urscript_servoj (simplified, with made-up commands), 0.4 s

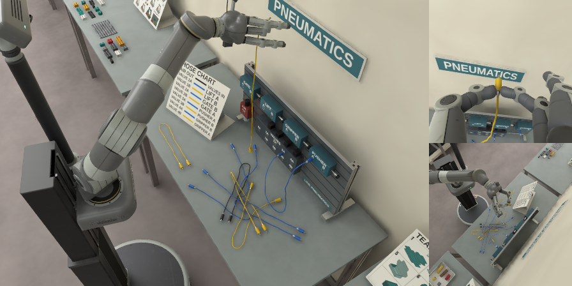R joints 56 35 110 98 98 -52 -18, 710 214 799, 94 23 -26, 28 -95 15, 5, tips 0 -19 159, 30 95 176, 0 9 162, -30 95 176. Torso joints 953. Base. Camera 299 -835 1515, 14 63 -76, 97 -24 -2
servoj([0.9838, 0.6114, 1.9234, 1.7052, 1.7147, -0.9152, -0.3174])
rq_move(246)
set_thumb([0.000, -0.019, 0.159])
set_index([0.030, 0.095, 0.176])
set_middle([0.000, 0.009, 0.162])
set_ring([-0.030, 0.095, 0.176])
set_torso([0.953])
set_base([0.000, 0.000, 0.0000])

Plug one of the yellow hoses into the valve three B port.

servoj([1.0834, 0.6354, 1.9975, 1.6952, 1.8075, -0.9709, -0.3988])
rq_move(255)
set_thumb([0.000, 0.003, 0.144])
set_middle([0.000, -0.025, 0.133])
set_base([0.000, 0.000, -0.0001])
